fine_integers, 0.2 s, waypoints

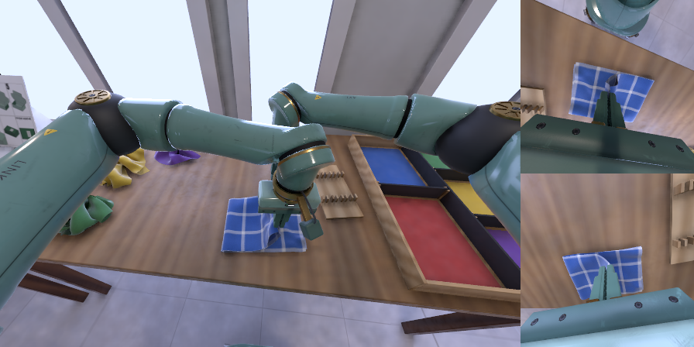R 550 -6 124, -3 8 -100, 11 -99 -8, 2. L 404 -19 124, 2 9 -100, -11 99 8, 3. Base. Head 5 45. Camera 191 8 494, 70 6 -71, 9 -100 0
54995,-620,12376,-30549,-1677,399,190,40382,-1877,12366,-1641,31088,1312,256,0,0,0,856,7871

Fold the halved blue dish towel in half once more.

55095,778,12290,-30519,-1685,380,0,40438,-514,12304,-1641,31103,1355,488,-5,-1240,-1,871,7884
